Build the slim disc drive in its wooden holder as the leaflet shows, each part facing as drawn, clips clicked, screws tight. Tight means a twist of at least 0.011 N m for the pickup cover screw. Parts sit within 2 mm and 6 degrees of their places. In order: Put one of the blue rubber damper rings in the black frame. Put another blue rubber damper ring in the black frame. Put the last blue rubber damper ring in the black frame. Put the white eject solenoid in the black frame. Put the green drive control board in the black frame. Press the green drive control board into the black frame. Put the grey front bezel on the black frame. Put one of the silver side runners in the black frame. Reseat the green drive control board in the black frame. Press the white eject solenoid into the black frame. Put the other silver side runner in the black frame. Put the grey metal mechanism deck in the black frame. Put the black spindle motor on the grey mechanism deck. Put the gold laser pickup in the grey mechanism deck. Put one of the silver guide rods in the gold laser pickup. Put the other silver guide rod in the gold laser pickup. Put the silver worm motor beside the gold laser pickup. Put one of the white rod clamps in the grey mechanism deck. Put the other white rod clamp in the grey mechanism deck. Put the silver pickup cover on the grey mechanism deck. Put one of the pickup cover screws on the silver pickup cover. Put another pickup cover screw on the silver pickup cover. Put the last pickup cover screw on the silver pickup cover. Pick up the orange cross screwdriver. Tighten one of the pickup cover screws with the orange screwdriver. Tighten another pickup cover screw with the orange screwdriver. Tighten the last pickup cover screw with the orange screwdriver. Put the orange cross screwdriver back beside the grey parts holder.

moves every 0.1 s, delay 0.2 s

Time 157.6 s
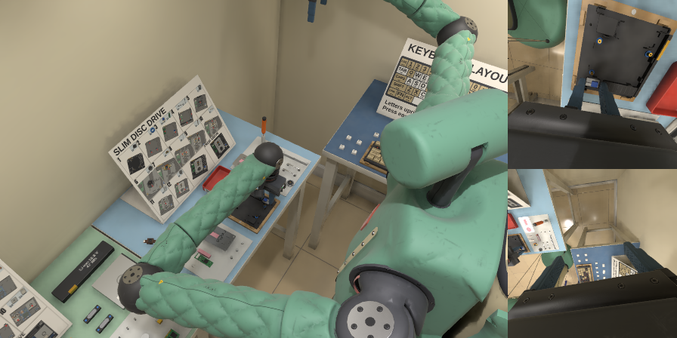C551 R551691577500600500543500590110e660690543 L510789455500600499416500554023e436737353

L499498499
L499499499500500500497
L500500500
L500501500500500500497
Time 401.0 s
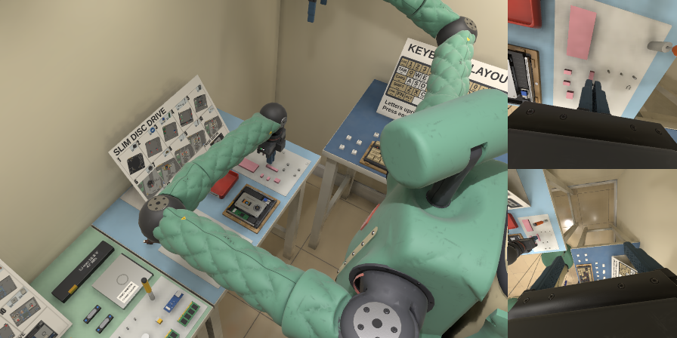C551 R551691577500600500543500590110e660690543 L513785489500600500553500585004e444715384

L492498461e485505473
L492497462
L493498462
L492498462
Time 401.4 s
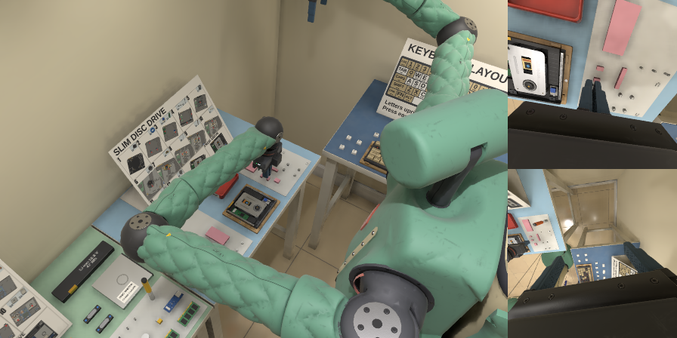C551 R551691577500600500543500590110e660690543 L510785474500600500553500585004e437715371

L493498462
L494498461
L493499460
L492500461
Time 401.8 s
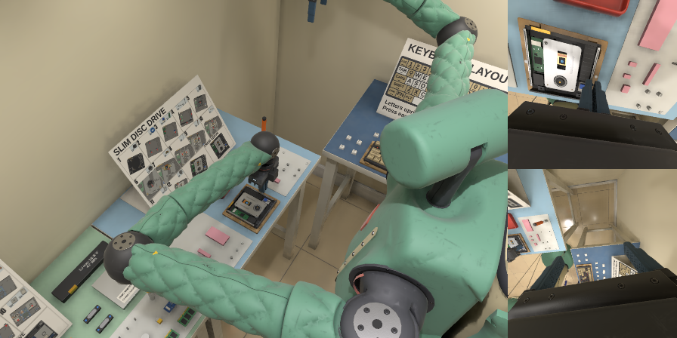C551 R551691577500600500543500590110e660690543 L507784458500600500553500585004e430715358

L492501465
L494502471
L495503478
L497504485
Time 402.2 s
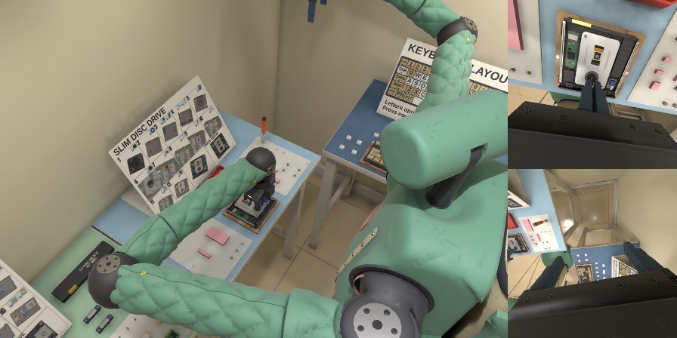C551 R551691577500600500543500590110e660690543 L503785443500600500553500585004e426714345

L499504491
L500503495
L500501498
hold
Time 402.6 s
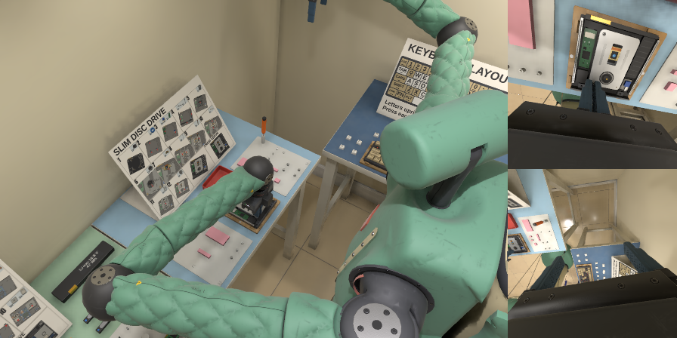C551 R551691577500600500543500590110e660690543 L502787439500600500553500585004e425715341

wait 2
L500499499
L500500499
L500501499
L500501499
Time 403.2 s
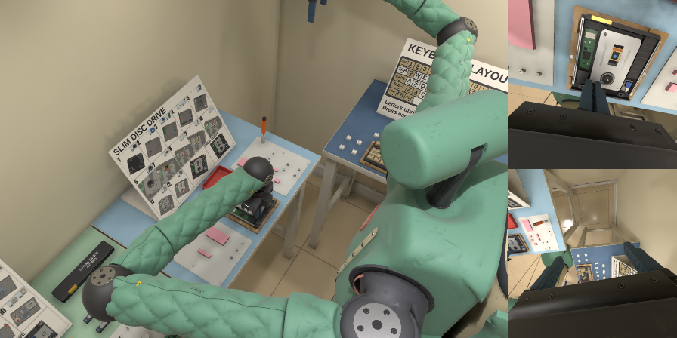C551 R551691577500600500543500590110e660690543 L502788439500600500553500585004e425715341

hold
hold
hold
L500499498
